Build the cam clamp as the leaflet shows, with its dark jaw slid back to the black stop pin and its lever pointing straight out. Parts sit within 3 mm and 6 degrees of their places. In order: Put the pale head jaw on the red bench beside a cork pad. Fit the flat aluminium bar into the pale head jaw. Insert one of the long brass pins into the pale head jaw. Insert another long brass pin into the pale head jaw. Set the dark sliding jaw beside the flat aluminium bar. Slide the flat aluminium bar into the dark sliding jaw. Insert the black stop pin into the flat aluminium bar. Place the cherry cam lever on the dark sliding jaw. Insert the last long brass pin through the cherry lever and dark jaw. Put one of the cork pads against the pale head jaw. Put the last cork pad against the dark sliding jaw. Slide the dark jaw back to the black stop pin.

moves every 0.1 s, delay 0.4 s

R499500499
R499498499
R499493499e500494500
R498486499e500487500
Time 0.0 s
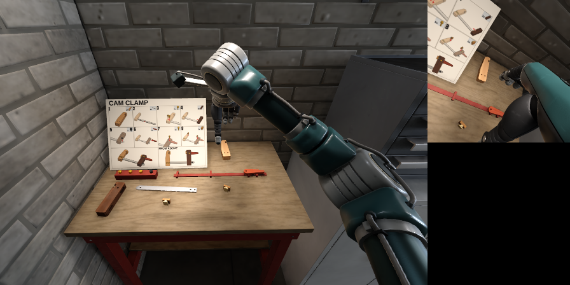C535 R507568368500600501512499599096t515488623i521606624m504606625r487607622l472604602e567561307 E507534

R498481499e499481501
R499476499e498479501
R499473499e499476500
R499474499e500475500
R499475499e500476500
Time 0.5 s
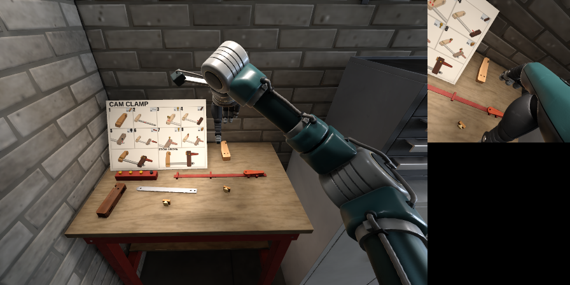C535 R507568368499600501512499599096t515488623i521606624m504606625r487607622l472604602e567560307 E507534

R499477499e500478500
R498476498e500477500
R498477498e500477500
R499477499e500478500
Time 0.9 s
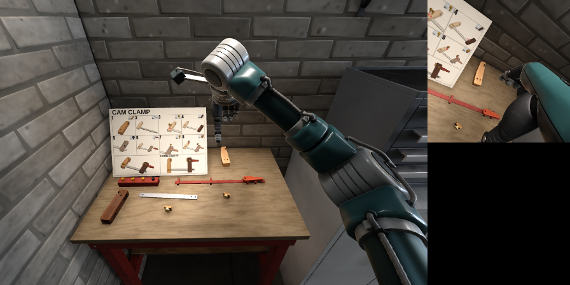C535 R507567368500600501512499599096t515488623i521606624m504606625r487607622l472604602e567560307 E507534

R499477499e500478500
R499477499e500477500
R498479499e500479500
R499478499e500479500
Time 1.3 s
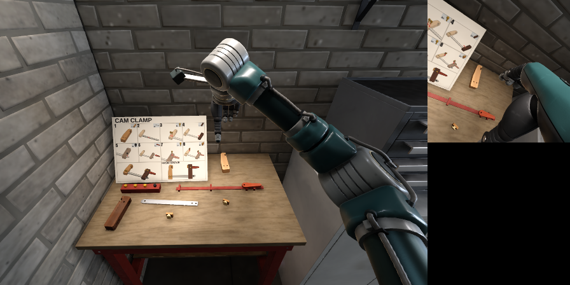C535 R507567368500600501512499599096t515488623i521606624m504606625r487607622l472604602e567559307 E507534

R499476499e500478500
R499479499e500479500
R498485499e501483500
R498491499e500490500
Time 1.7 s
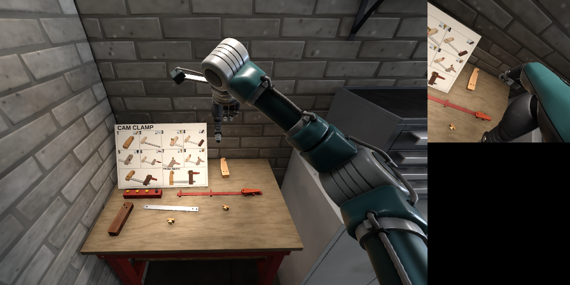C535 R507567368500600501512499599096t515488623i521606624m504606625r487607622l472604602e567559307 E507534

hold
hold
hold
hold
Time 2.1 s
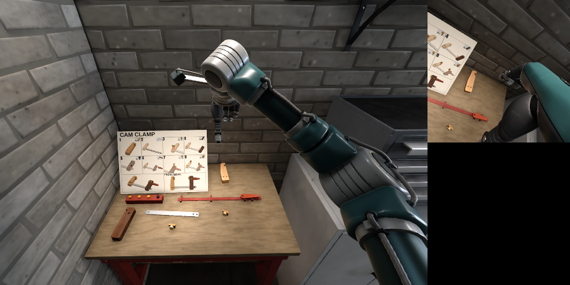C535 R507568368500600501512499599096t515488623i521606624m504606625r487607622l472604602e567560307 E507534

R499499498
B502501502
B508504507
B518509516
B528514525
